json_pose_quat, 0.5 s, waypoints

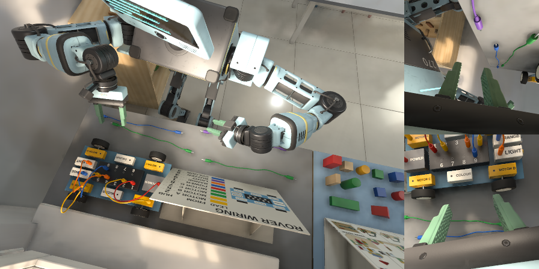R 500 -118 905, 50 13 -85, 24 -97 0, 65. L 357 206 822, -21 -81 -55, 97 -26 1, 33. Base. Camera 713 252 1565, -38 -9 -92, -34 94 5
{"right": {"position": [0.500, -0.118, 0.905], "rotation": [0.033, -0.956, -0.117, -0.267], "gripper": 0.065}, "left": {"position": [0.357, 0.206, 0.822], "rotation": [0.290, 0.701, 0.534, -0.374], "gripper": 0.033}, "base": [0.000, 0.000, 0.000]}

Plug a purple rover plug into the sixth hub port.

{"right": {"position": [0.500, -0.118, 0.904]}, "left": {"position": [0.352, 0.185, 0.736], "rotation": [0.293, 0.695, 0.536, -0.378]}}
